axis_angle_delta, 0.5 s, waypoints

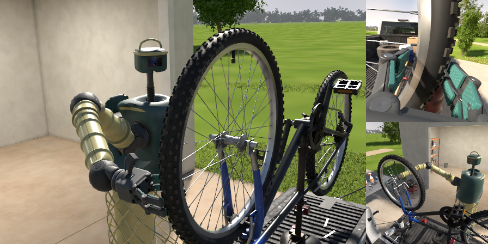R 890 -904 626, 100 1 0, 0 -97 -26, 69. Camera 1441 -1568 1037, -59 77 -25, 80 60 -2

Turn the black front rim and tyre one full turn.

position: 0.0 -0.2 -0.1; rotation: 0.78 -0.34 -0.53 0.2; gripper: 5.6
